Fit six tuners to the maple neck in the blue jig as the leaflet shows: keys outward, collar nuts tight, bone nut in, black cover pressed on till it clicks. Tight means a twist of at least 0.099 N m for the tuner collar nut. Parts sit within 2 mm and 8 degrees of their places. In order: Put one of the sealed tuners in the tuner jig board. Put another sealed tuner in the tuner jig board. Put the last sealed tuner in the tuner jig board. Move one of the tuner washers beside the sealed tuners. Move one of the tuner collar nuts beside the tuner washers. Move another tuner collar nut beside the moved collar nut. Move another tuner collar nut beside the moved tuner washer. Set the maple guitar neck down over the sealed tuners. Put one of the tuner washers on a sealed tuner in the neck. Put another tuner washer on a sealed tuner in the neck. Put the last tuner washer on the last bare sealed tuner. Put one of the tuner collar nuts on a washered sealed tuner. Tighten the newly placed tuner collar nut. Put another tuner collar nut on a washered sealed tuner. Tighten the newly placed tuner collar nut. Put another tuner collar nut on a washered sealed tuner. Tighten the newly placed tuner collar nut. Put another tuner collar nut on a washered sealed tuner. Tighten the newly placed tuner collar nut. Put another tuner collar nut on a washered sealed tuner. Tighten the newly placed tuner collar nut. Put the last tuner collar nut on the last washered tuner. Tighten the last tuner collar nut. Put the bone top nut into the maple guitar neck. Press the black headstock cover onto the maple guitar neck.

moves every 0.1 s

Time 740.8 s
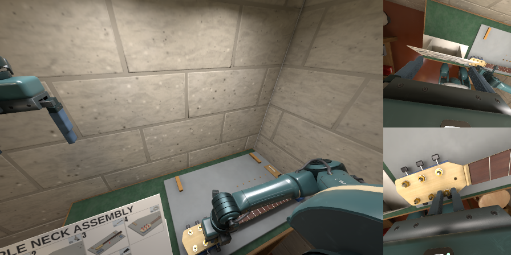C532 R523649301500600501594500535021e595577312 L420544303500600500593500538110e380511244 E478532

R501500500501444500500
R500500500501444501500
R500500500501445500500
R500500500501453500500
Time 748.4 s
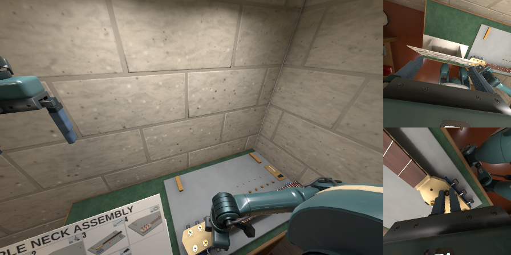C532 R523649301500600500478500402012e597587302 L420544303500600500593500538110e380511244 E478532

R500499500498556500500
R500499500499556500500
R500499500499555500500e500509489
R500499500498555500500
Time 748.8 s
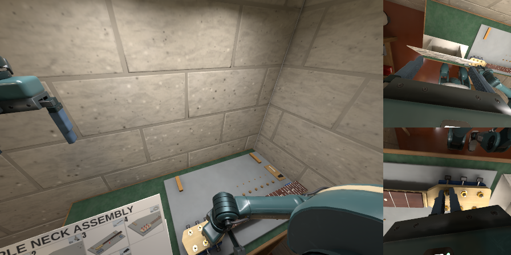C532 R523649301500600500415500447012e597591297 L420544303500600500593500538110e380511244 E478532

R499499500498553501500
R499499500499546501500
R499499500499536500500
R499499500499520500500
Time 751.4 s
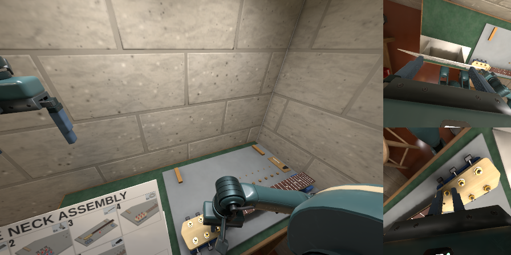C533 R524634296500600500400500507022e596596292 L421547298500600500593500538110e381513239 E478532

L500504500
hold
hold
hold
R500495500e500495506
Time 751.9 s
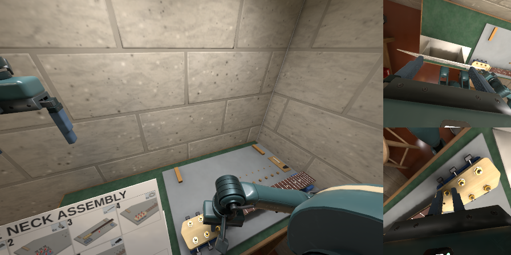C533 R524633296500600500400500507022e596596292 L421546299500600500593500538110e381514239 E478532

R501488501500499500500e502488513 L500500500
R507481505500496500500e508475519
R515479511500492500533e517467515
R526482521500486500500e530458503
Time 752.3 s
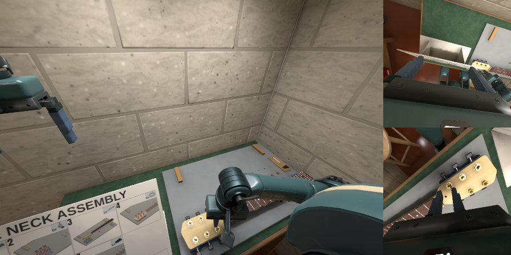C533 R527626299500600500400500501023e600586298 L421546299500600500593500538110e381514239 E478532

R535487529500480500500
R541491534500477500500
R542494536500476500500
R542496536501475500500
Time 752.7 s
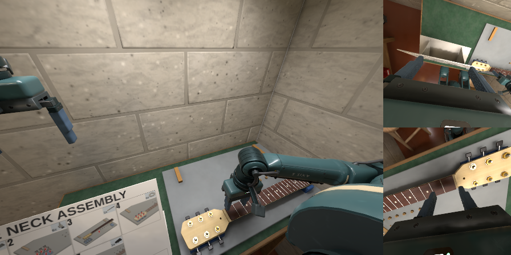C533 R542621312499600499404499471055e615565293 L421546299500600500593500538110e381514239 E478532

R542497537501475499500
R543499536501476499500
R543499536501476500500
R543500536501475500500
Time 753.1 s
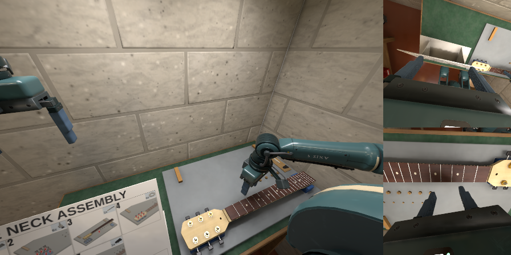C533 R560620327500600500420500440055e621548287 L421546299500600500593500538110e381514239 E478532

R542501536500475500500
R542502536500475499500
R543502537501475499500
R543503536501475499500
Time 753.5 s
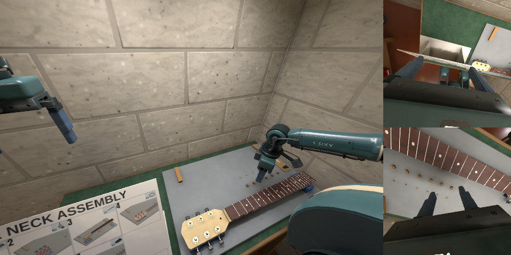C533 R578620342500600499447499415055e622544285 L421546299500600500593500538110e381514239 E478532

R543504536501475499500
R542504537501475499500
R542505538501475499500
R542506537501476499500
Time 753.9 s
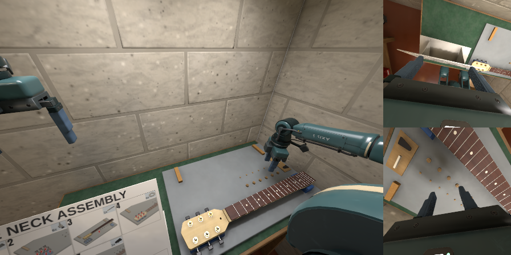C533 R596621357500600500479500402055e620551288 L421546299500600500593500538110e381514239 E478532

R542507537501476499500
R541509537501475499500
R539511536500476499500
R535512532500479498500
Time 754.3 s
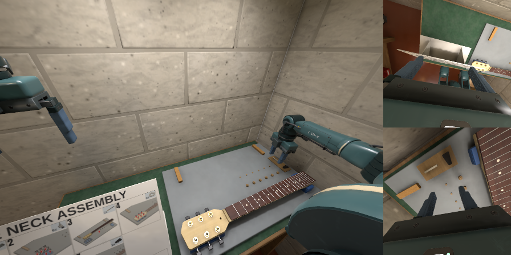C533 R613625371499600500513500401055e613563297 L421546299500600500593500538110e381514239 E478532

R530513528501482498500
R523514521501486498500
R516514516501490498500
R508513509500494498500
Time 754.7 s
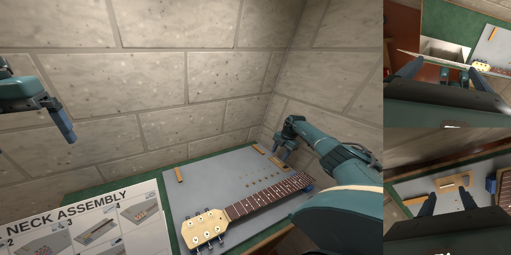C533 R623632379499600500533500406055e601567309 L421546299500600500593500538110e381514239 E478532

R503510505
R500506502
hold
hold
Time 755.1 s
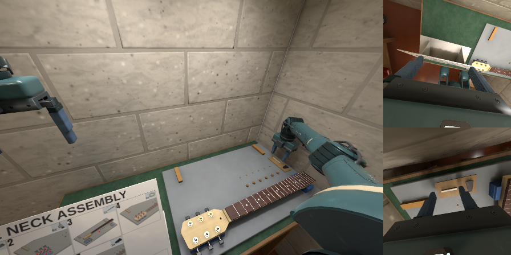C533 R624635380500600500535500406055e598568311 L421546299500600500593500538110e381514239 E478532

hold
R499504498500500500496
R498508496
R497510496
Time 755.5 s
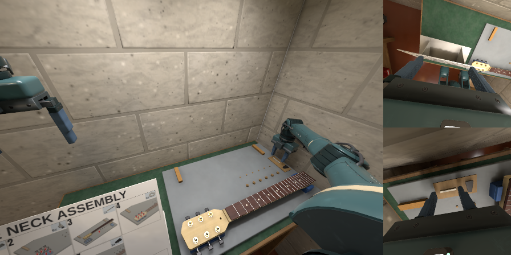C533 R624637379500600500535500406051e599569310 L421546299500600500593500538110e381514239 E478532

R498511497
R499510498
R499508499
hold
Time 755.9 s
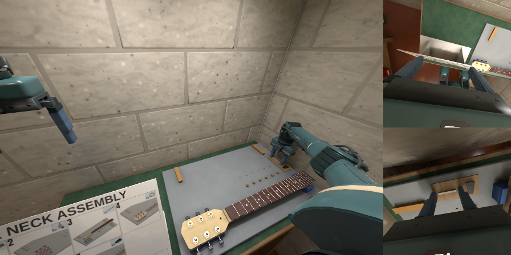C533 R623640379500600500535500406051e599570310 L421546299500600500593500538110e381514239 E478532

R500501500
hold
R500500500501500500484
hold
R500500500500500500500
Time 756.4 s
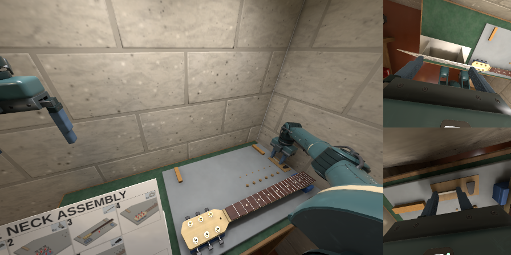C533 R623640379500600500535500406042e599571309 L421546299500600500593500538110e381514239 E478532

R500500500
hold
hold
R500500500500500500490
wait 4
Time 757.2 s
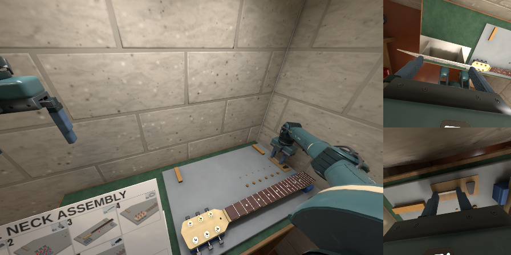C533 R623640379500600500535500406042e599571309 L421546299500600500593500538110e381514239 E478532

R500494500
R499486499
R493479493
R484475486500500501500
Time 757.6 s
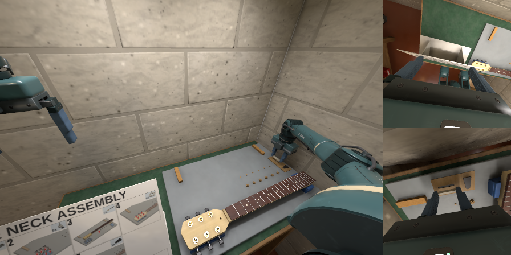C533 R621634377501600500535500406042e603569306 L421546299500600500593500538110e381514239 E478532

R474476478
R466480471
R460485465499501502500
R457487462
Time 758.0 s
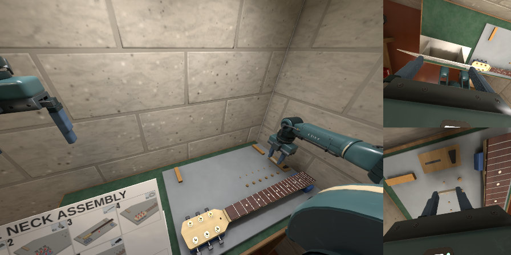C533 R607625366501600501535500406042e616561293 L421546299500600500593500538110e381514239 E478532

R455489462
R454491461
R454493462
R454494462499500502500
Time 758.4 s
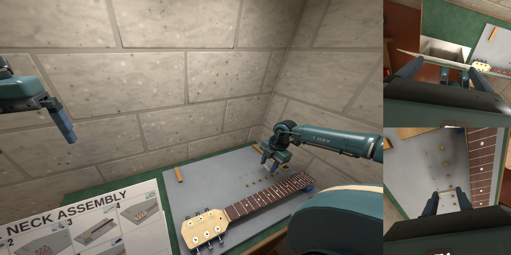C533 R588622351501600501535500406042e621548287 L421546299500600500593500538110e381514239 E478532

R454495462
R454496463
R454497463
R455498463
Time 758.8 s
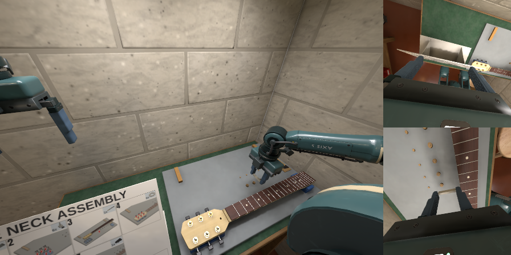C533 R570620335501600501535500406042e622544286 L421546299500600500593500538110e381513239 E478532

R454499462
R454500463
R455502464
R455503464499500501500
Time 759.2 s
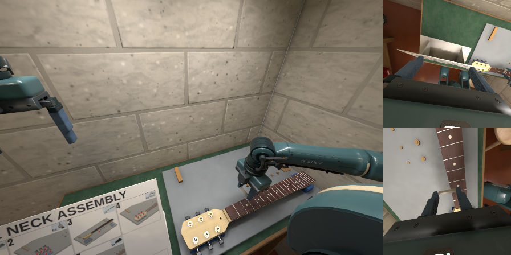C533 R551621320501600501535500406042e619555289 L421546299500600500593500538110e381513239 E478532

R459504467
R464505471e478540515
R471508476
R477509482
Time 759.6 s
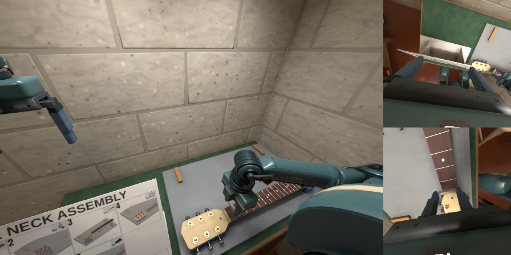C533 R537624309500600500535500406042e611573295 L421546299500600500593500538110e381514239 E478532

R486510489
R493510494
R498507497
hold
